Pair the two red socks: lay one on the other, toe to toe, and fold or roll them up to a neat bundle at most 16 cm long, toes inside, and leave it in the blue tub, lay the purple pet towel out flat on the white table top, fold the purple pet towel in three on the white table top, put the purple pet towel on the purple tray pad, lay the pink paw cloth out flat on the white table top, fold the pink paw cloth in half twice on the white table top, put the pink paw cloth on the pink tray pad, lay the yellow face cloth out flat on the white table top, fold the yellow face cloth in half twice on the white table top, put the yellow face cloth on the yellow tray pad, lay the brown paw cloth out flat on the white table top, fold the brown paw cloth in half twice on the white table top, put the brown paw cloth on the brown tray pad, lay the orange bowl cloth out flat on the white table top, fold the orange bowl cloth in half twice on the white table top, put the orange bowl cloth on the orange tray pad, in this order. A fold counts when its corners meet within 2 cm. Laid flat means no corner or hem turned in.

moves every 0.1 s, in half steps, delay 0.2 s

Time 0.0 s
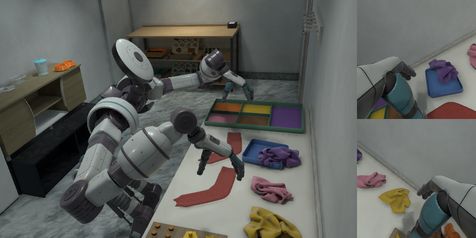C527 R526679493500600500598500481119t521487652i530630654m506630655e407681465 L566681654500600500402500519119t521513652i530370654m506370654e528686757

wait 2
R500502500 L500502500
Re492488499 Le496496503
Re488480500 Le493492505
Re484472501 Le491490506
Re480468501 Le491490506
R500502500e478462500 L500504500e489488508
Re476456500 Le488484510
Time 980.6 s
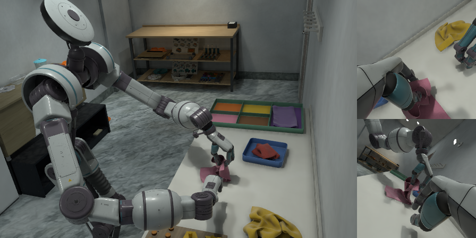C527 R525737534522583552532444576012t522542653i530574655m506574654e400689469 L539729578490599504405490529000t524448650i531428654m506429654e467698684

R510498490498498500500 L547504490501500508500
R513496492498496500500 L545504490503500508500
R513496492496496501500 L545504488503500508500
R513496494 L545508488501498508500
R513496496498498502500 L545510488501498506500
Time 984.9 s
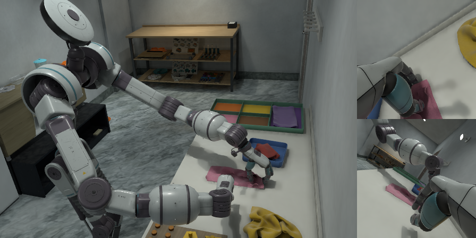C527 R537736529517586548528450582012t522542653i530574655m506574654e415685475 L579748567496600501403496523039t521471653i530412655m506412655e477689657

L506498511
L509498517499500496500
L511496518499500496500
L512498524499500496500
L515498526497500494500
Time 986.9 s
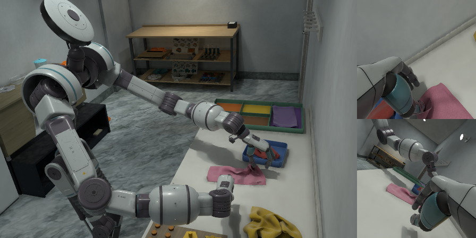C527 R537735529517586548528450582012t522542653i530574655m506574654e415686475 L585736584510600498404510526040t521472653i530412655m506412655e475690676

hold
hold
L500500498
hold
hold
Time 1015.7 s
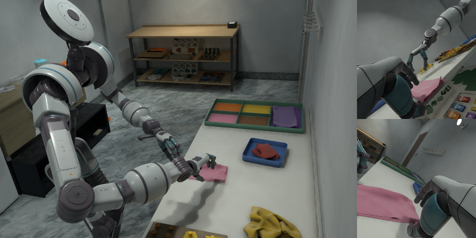C527 R515735570530589534557455568057t522519653i530597655m506597655e399680462 L476746624541575448453566558052t522478653i530406655m506406654e373696753

R433500512507516495500t500501500i500499500m500499500e412548507
R433502514507516493500t500504500i500497500m500498500e409550516
R434504516507516493500t500498500i500501500e405554523
R434504516507516493500t500499500m500501500e400556532
R436506515506518491500i500501500m500500501e394560543
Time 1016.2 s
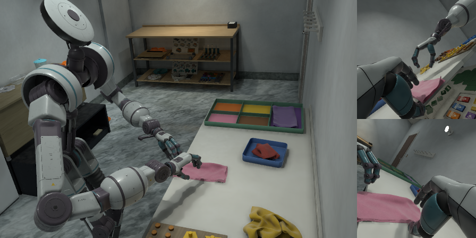C527 R496735574541584536563446555049t522524653i530593654m506594654e372693464 L476746624541575448453566558052t522478653i530406655m506406654e373696753

R438504515504520489500m500499500e389558552
R434508520505520491500m500499500e385560565
R435508524506520489500e380560578
R438512527506520489500
R442514528504522489500
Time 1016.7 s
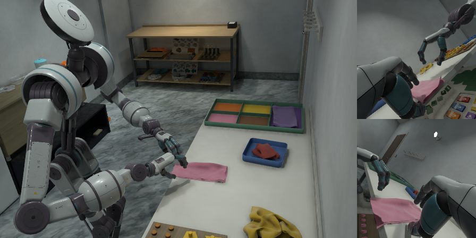C527 R479736578552578533567438541051t522523653i530594654m506594655e343707478 L476746624541575448453566558052t522478653i530406655m506406654e373696753

R450522529503522491500
R460530529503520493500
R472530527501516496500
R482528523499512496500
R490518514500508498500
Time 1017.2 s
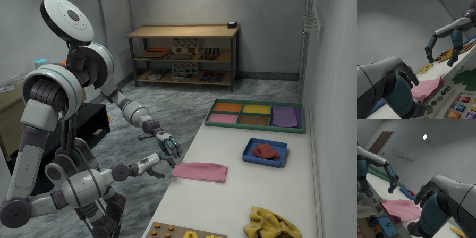C527 R467740585564573526568431526051t522523653i530594654m506594655e315720509 L476746624541575448453566558052t522478653i530406655m506406654e373697753

hold
hold
R500502500
hold
hold
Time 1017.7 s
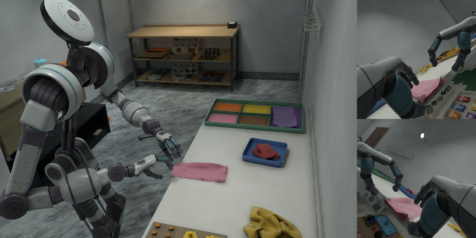C527 R465743587566572523568430523051t522523653i530594654m506594655e310721517 L476746624541575448453566558052t522478653i530406655m506406654e373697753

hold
R500500502
hold
hold
hold
R503502504 L500502498500498498500
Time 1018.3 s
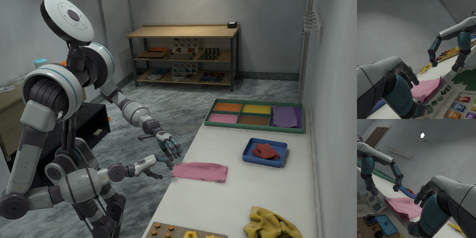C527 R465743588566572523568431523051t522523653i530594654m506594655e310721517 L476746624541575448453566558052t522478653i530406655m506406654e373697753

R505506507500502500500 L500504498500496498500
R508510513500506498500 L497508496498494498500
R509514517500508498500 L497510496498494498500
R511516518500508500500 L499512496498492498500
R513516518500508500500 L499512496498492498500
R515516518500508498500 L497514492498492498500
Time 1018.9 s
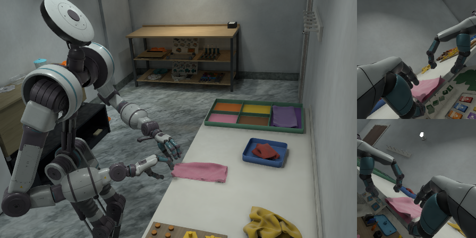C527 R467746590567571520568430521051t522523653i530594654m506594655e309724528 L476747623545573449452568555052t522478653i530406655m506406654e366702748

R514518520500508498500 L499512494500492498500
R514516520502508500500 L499512494500492498500
R511514518502508500500 L499510494498492498500
R508512513500506500500 L497510496498494498500
R508510509 L497506496500494498500
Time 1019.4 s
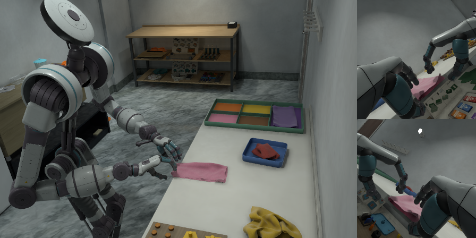C527 R471750595569571516569429515051t522523653i530594654m506594655e308728545 L476750621549572451449569551052t522478653i530406655m506406654e357708739

R513506502500502500500 L501504494
R518504497 L502504489
R521502494 L502502489
R523502494t500501500i500499500m500498500 L502502489
R515498495t500499500i500500501m500499500 L500502490
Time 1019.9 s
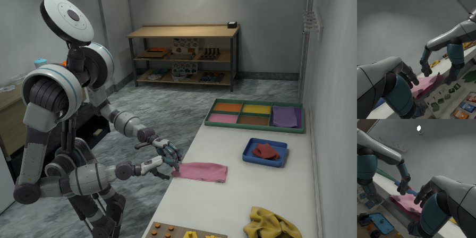C527 R474752596569571514569429513051t522523653i530594654m506594655e311729548 L476752620552571452448570549052t522478653i530406655m506406654e354711735

R504496497t500506500i500496500m500498500 L500502490
R498494498t500501500i500499500 L500502490
R497494496t500504500i500496500m500495500 L500502490
R497492496t500503500i500495500m500495500 L500504490
R496490499t500505500i500493500m500494500 L500504490
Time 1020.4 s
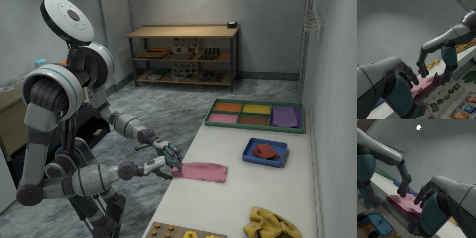C527 R476751595569571514569429513046t522525653i530591655m506592655e313730547 L476752617552571452448570549052t522478653i530406655m506406654e354713732

R496490499t500508500i500494500m500495500 L500504490
R498492498t500510500i500494500m500494500 L503504491
R497490496t500510500i500494500m500495500 L513504492
R497490496t500509500i500493500m500494500 L523504492
R498492498t499503500i500494500m500495500 L527502491
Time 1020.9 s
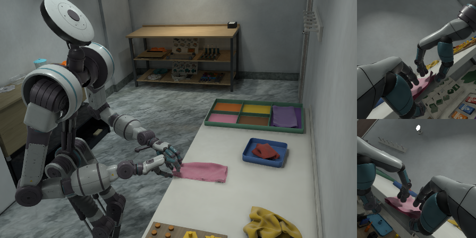C527 R476749595569571514569429513027t522535653i530582655m506583655e312729546 L477753614552571452448570549052t522478653i530406655m506406654e354715729

R502496498t499503500i500494500m500495500 L523500492t500498500i500502500m500502500
R504496497t500503500i500494500m500495500 L516498497t499500500i500501500m500501500
R505498495i500494500m500495500 L506496501t500493499i500505499m500502499
R504498497t500504500i500494500m500495500 L501496504t500499500i500502500m500501500
R504500499t500504500i500494500m500495500 L499494504t500496500i500504500m500504500
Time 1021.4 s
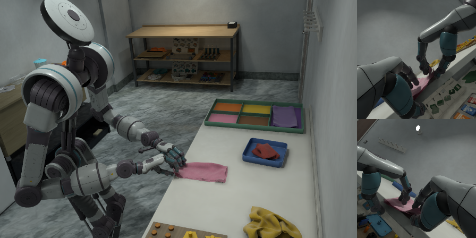C527 R476747594569571514569429513011t521542653i530573655m506575655e313729544 L482754613552571452448570549049t521477653i530407655m506407654e359717728

Rt500504500i500493500m500495500 L499492504t500497501i500504501m500507501
Rt500504500i500493499m500494500 L498490502t500495500i500506500m500510500
Rt500504500i500493499m500494500 L498490502t500493500i500505500m500510500
Rt500506500m500494500 L496490503i500506500m500505500
Rt500504499i500496499m500496499 L496490503t500493500i500506500m500505500
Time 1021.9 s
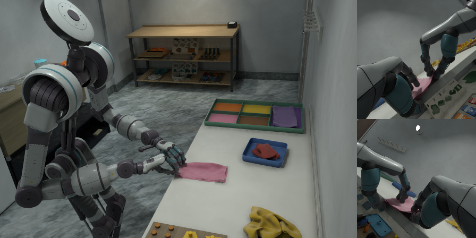C527 R476747593569571514569429513001t522545654i530565655m506568655e313730544 L482752614552571452448570549035t521471653i530414655m506416654e358717729

Rt501517495i499488496m500493497 L498490502i500506500m500505500
Rt503529489i498480492m501489494 L500492502t500493500i500506500m500505500
Rt504537484i498476489m501487493 L503494504t500496500i500506500m500505500
L507496503t500496500i500506500m500505500
L508498501t500495500i500506500m500505500
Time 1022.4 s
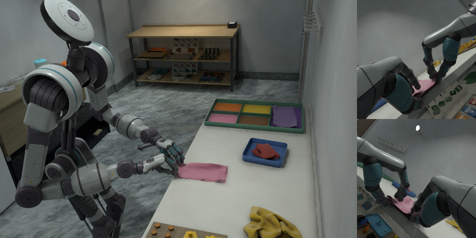C527 R476747593569571514569429513000t520546654i526563655m506564655e313730544 L481749614552571452448570549018t522462653i530423655m506424654e357716729

L498502500i500506500m500505500
Rt504535485 L494502499t500495500i500506500m500505500
Lt500495500i500507500m500505500
R498498500 Lt500495500i500507500m500505500
Lt500494500i500507499m500506500
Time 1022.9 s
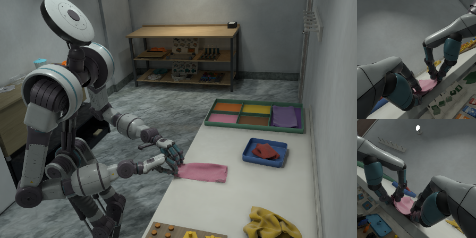C527 R477747593569571514569429513000t521547654i531562655m505563654e313730544 L481749615552571452448570549003t522455654i530432655m506432655e357716729

Lt500497499m500506499
Lt501485495i499512496m500505497
Lt502472490i499519493m501509495
Lt504462484i498526488m501512493
Li498524489
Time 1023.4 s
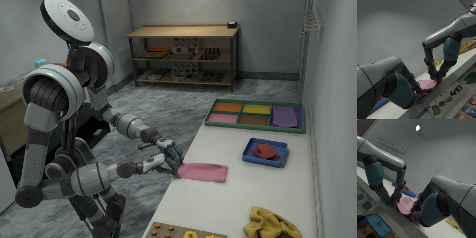C527 R476747593569571514569429513000t521547654i531562655m505563654e313730544 L481749615552571452448570549000t522456654i530436655m506435655e357716729

hold
hold
hold
hold
hold
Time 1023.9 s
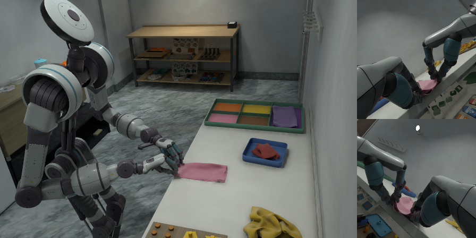C527 R476747593569571514569429513000t521547654i531562655m505563654e313730544 L481749615552571452448570549000t522455654i530436655m505435655e357716729

hold
hold
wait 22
R504496499501500504500 L506494499501500504500
R510490498501500506500 L512488498501500506500
R517484495504500510500 L520480497504500510500
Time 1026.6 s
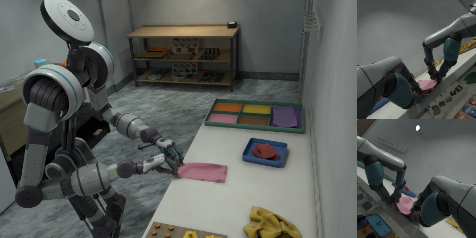C527 R476747594569571514570430513000t521547654i531562655m505563654e314730543 L482749615551572452447570549000t522455654i530436655m505436655e357716729

R521482492504500513500 L524476496504500513500
R527476491505500515500 L528472495505500515500
R529476493503500518500 L532470494503500516500
R529476491503500518500 L533470494503500518500
R531474491505500517500 L535470494505500517500
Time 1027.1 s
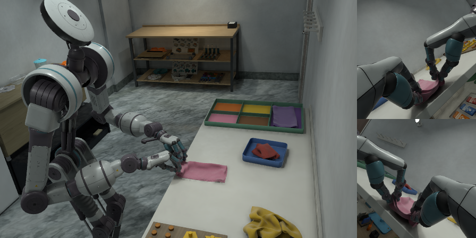C527 R481743592561577517577437511000t521547654i531562655m505563654e322732536 L487743614544578455441563551000t522455654i530436655m505436655e360720725

R533472490505500519500 L535470494505500519500
R535472492506500523500 L535470492506500523500
R537472491506500525500 L537470491508500525500
R537472490506500525500 L539472493508500525500
R539472489506500525500 L539476493508500525500
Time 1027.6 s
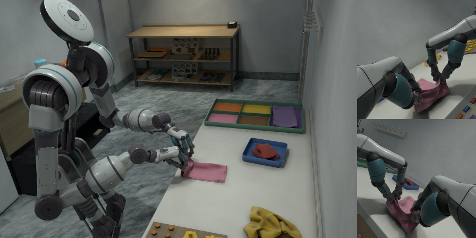C527 R490736590544587521588453508000t521547654i531562655m505563654e345734526 L496735612526587459429547553000t522455654i530436655m506436655e377726717

R539476489506500525500 L537478493506500525500
R541480489509500527500 L539480493506500525500e589502474
R543486488509500529500 L541486493509500527500
R547488488507500531500 L547486490509500529500
R549488487507500531500 L549488491509500531500
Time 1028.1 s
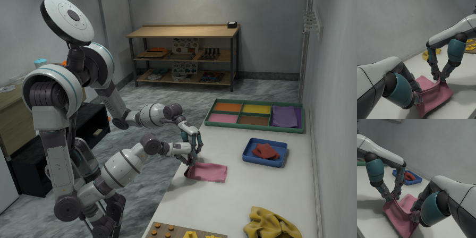C527 R499731587523593527597475506000t521547654i531562655m505563655e369734523 L506731610505593465421525556000t522455654i530436655m505436655e400727711

R547492488509500531500 L547492492509500531500
R544496486509500531500 L547494492509500531500
R544498486507500527500 L545498492509500527500
R543504488506500523500 L543506490506500523500
R543512488506500521500 L543512492506500521500
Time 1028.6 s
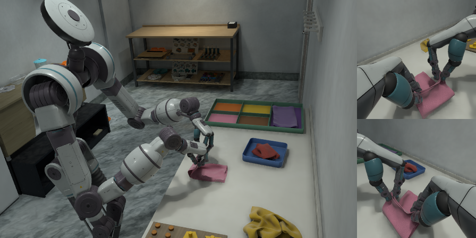C527 R510729585497594534600501505000t521548654i531562655m505563655e392730524 L517729608479594472418499557000t522455654i530436655m505436655e425722704

R541516489506500521500 L541516491506500521500
R540520487506500521500 L541518491507500519500
R538522487505500519500 L539522491507500519500
R537524490505500517500 L537524491505500517500
R535524490504500513500e536480498 L533526492504500513500
